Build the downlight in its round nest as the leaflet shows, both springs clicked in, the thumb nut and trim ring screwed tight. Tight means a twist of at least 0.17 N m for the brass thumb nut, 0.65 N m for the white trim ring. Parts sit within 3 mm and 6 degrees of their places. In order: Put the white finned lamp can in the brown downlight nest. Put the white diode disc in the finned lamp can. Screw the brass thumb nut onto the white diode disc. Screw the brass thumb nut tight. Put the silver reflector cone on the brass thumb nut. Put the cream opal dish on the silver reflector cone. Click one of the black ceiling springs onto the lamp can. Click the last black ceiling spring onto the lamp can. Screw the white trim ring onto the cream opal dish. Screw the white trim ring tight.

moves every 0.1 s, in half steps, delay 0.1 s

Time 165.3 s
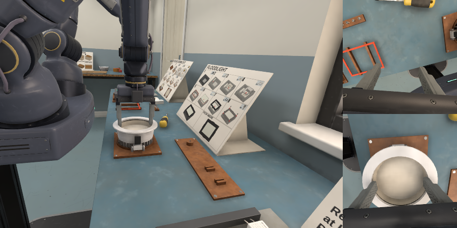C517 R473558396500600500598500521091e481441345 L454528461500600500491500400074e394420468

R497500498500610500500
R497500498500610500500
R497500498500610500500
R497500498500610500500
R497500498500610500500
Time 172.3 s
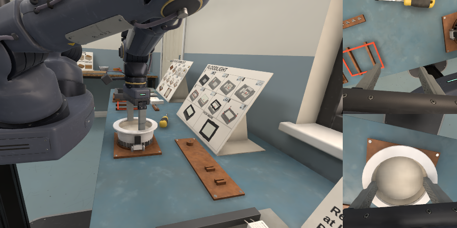C517 R473559396500600500455500589091e500474327 L454528461500600500491500400074e394420468

R498502499500616500500e496486507
R498502499500614500500e497486505
R498502499500612500500e496486507
R498502499500612500500e496486507
R498502499500614500500e496486507
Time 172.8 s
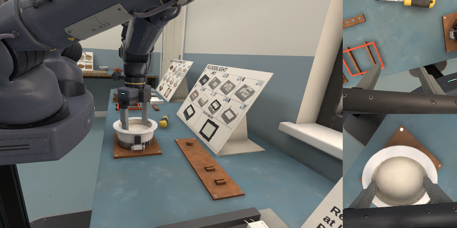C517 R473559396500600500556500583091e498470329 L454528461500600500491500400074e393420468

R498502499500612500500e496484507
R498502499500614500500e495484508
R498502499500616500500e495484508
R498502499500606500500e495484508
R498502499500576500500e497488505
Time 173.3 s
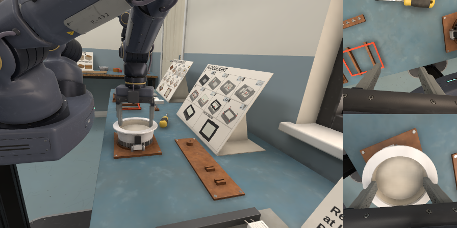C517 R473559396500600500600500493091e497465331 L454528461500600500491500400074e393420468

R498502499500552500500e498494503
R498502499500542500500
R498502499500540500500
R498502499500542500500
R498502499500538500500
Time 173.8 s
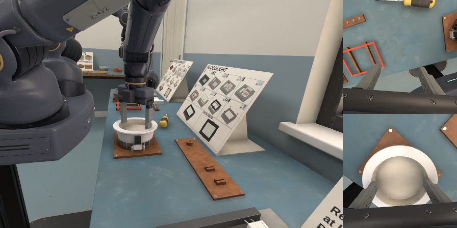C517 R473559396500600500587500450091e496462332 L454528461500600500491500400074e393420468

R498502499500532500500
R497502498500528500500
R497502498500526500500e502502501
R498502499500524500500
R498502499500524500500
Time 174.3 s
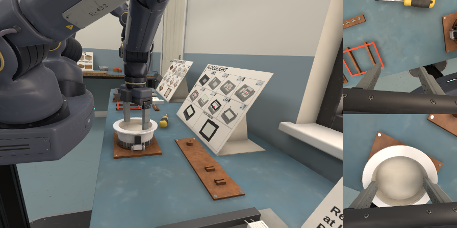C517 R473559396500600500572500430091e495461333 L454528461500600500491500400074e393420468

R498504499500526500500
R497504498500536500500
R497504498500544500500
R498502499500546500500e499498504
R498502499500546500500e501500503
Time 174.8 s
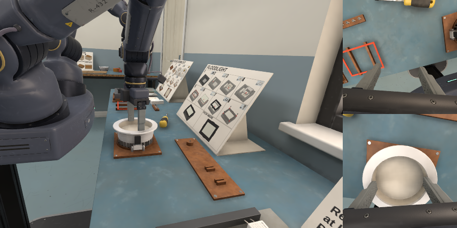C517 R473559396500600500547500412091e494459333 L454528461500600500491500400074e394420468

R498502499500546500500
R497502498500546500500
R497502498500546500500
R498502499499546502500
R498504499500548500500e499498504
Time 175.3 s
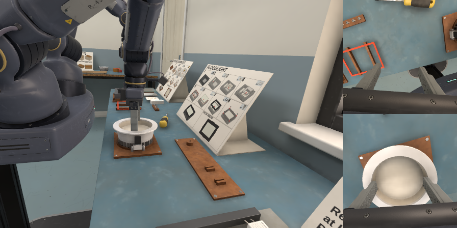C517 R473559396500600500507500400091e493457334 L454528461500600500491500400074e394420468

R497504498500544500500
R498500499500488500500
hold
R498500499500488500500
hold
